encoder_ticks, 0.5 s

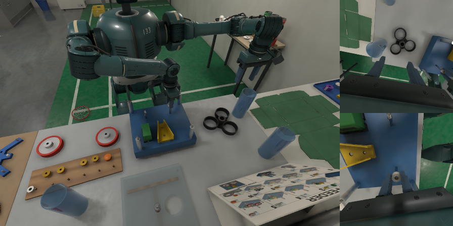R joints 103 -5 -105 99 -79 72 7, 318 104 139, 0 0 -100, -100 -5 0, 23. L joints 105 73 -85 98 97 -109 22, 417 412 292, 0 0 -100, -7 -100 0, 60. Torso joints 357. Base. Camera 826 -76 693, -62 22 -76, 32 95 1
3221,1987,848,3170,1149,2867,2133,23,3244,2882,1082,3166,3157,812,2302,60,357,0,0,2048

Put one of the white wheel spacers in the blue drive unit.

3216,1987,838,3167,1144,2858,2129,0,3243,2882,1082,3166,3157,812,2302,60,357,0,0,2048
